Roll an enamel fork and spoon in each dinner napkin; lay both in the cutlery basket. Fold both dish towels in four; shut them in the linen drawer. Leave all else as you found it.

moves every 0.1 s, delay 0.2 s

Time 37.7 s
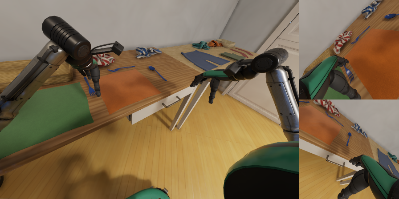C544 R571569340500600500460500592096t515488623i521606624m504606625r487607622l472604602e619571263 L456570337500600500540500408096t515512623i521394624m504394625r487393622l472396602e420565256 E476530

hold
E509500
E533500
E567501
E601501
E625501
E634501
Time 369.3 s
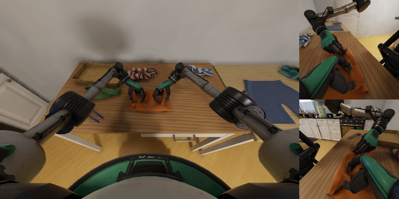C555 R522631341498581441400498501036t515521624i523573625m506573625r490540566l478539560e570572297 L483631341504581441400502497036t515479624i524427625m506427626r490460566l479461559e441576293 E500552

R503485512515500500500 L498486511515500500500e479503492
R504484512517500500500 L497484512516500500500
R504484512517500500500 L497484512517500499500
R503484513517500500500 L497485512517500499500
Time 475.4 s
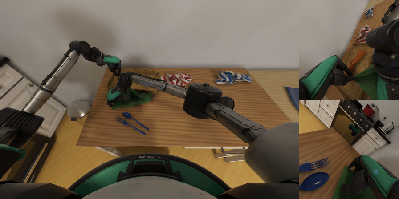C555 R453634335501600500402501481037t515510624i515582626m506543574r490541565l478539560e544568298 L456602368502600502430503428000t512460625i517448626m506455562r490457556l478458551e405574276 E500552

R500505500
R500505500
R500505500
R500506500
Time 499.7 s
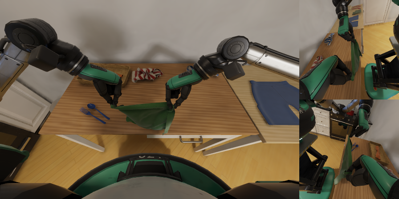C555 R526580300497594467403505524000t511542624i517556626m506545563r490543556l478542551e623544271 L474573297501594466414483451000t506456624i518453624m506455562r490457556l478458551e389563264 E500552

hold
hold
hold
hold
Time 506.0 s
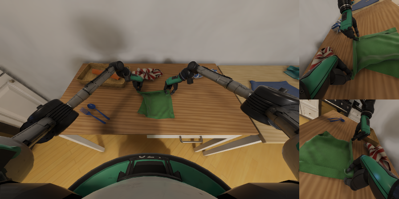C555 R537636362497599483403501524014t515527625i515568625m506544569r490541562l479540557e591566293 L484633364501598482414492449000t506456624i518453624m506455562r490457556l478458551e426579287 E500552

Ri500499500m500499505r500500502
Rr500500502 L500500500
Rm500500502r500500502
Rm500500501
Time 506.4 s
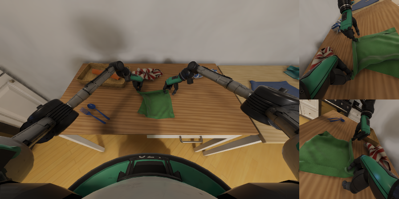C555 R537636362497599483403501524023t515520625i515573625m506543573r490540564l478539559e591566293 L484633364501598483414492449000t506456624i518453624m506455562r490457556l478458551e426579287 E500552

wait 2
R501496502
R502493503
R502490504
R503490504
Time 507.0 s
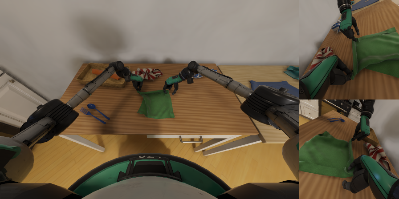C555 R537635362497599483403501524022t515521625i515573625m507543574r490540566l478539559e591566293 L484634364501598483414492449000t506456624i518453624m506455562r490457556l478458551e426579287 E500552

R503490504
R504491503501500500500
R505489500503502500500
R506486496506503500500e524492489
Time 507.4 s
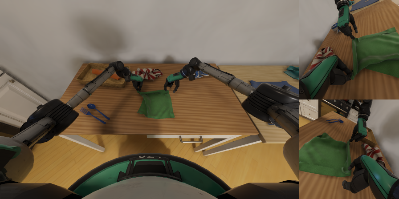C555 R538632364497599483403501524022t515521625i515573625m507543574r490540566l478539559e592564293 L484634364501598483414492449000t506456624i518453624m506455562r490457556l478458551e426579287 E500552

R506484492508504499500
R506483491508504500500
R506483491508504500500
R506484492507504500500
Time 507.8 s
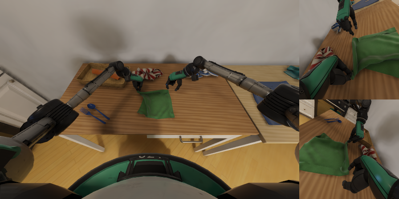C555 R540626362497600492404499529022t515521625i515573625m507543574r490540566l478539559e600561290 L484633364501598482414492449000t506456624i518453624m506455562r490457556l478458551e426579287 E500552

R504490495505502500500
R501496498502501500500
hold
hold
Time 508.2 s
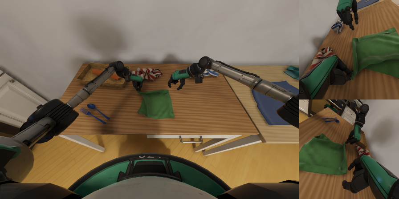C555 R542621360497600501405496532022t515521625i515573625m507543574r490540566l478539559e608558284 L484633364501598483414492449000t506456624i518453624m506455562r490457556l478458551e426579287 E500552

R494500495499507500500t500497500i500503500
R488499489500514500500
R484499486500517500500
R484499486500517500500
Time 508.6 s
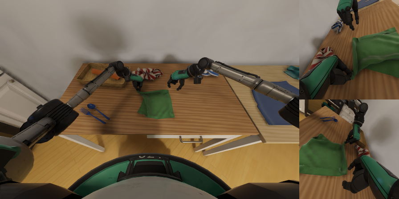C555 R541621359497600501408497539024t515520625i515574625m507543575r490540566l478539559e609558283 L484633364501598482414492449000t506456624i518453624m506455562r490457556l478458551e426579287 E500552

R484499486500517500500
R484499486500517500500
R484498486500518500500
R484499485500518500500
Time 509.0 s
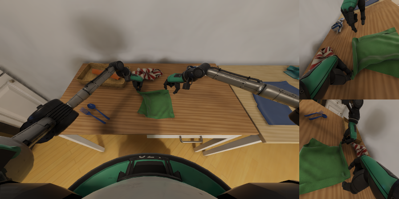C555 R534620353498600502420497560027t515518625i515576625m507543575r490540566l478539559e613557280 L484633364501598482414492449000t506456624i518453624m506455562r490457556l478458551e426579287 E500552

R484499485500518500500e498504500
R484498486500517500500
R484498486500517500500
R484498486500518500500
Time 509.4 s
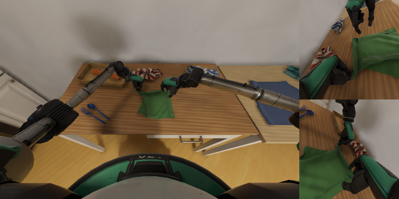C555 R528620347498600502437497578027t515518625i515576625m507543575r490540566l478539559e613558279 L484633364501598483414492449000t506456624i518453624m506455562r490457556l478458551e426579287 E500552

R483499486500518500500
R483500487500518500500
R482501488500517500500
R481502489500517500500
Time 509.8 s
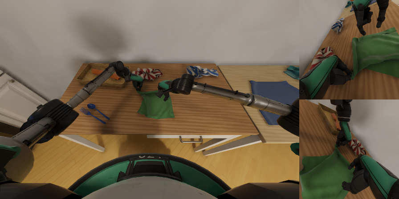C555 R521620341498600503459497591027t515518625i515576625m507543575r490540566l478539559e610563280 L484633364501598482414492449000t506456624i518453624m506455562r490457556l478458551e426579287 E500552

R480504490499517500500
R480505490499517500500
R480504491500518499500e471514512
R480504491500518499500
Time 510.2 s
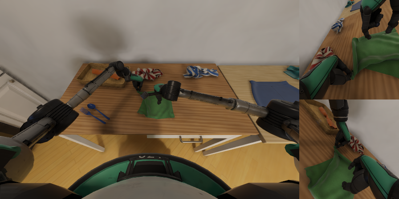C555 R514621337499600503482497598027t515518625i515576625m507543575r490540566l478539559e602569283 L484633364501598483414492449000t506456624i518453624m506455562r490457556l478458551e426579287 E500552

R480503491500517500500
R481505490499517500500
R480505491499517500500
R479504491500517499500
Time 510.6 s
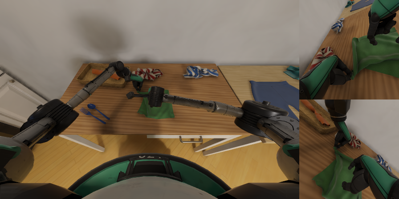C555 R505622333499600503507497600027t515518625i515576625m507543575r490540566l478539559e590576287 L484634364501598483414492449000t506456624i518453624m506455562r490457556l478458551e427579287 E500552

R479504490500517499500
R480505489500517500500
R481505491500517500500e466508501
R483505492499517500500
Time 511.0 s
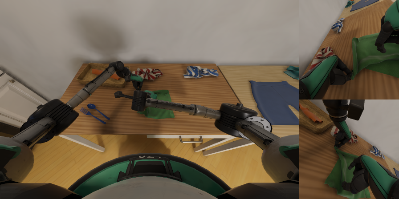C555 R497625329500600502531498595027t515518625i515576625m507543575r490540566l478539559e575581288 L484634364501598482414492449000t506456624i518453624m506455562r490457556l478458551e427579287 E500552

R486506495499514500500
R489508497500510500500
R492509499500508500500
R493510499500508500500
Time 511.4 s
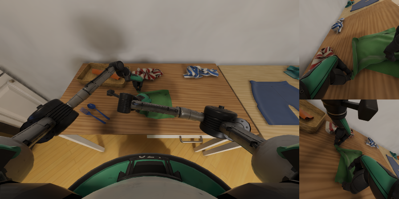C555 R491627326500600501551499586027t515518625i515576625m507543575r490540566l478539559e562585288 L484633364501598483414492449000t506456624i518453624m506455562r490457556l478458551e427579287 E500552

R494511500499508500500
R494510500500507500500
R497506500500505500500
R499502500
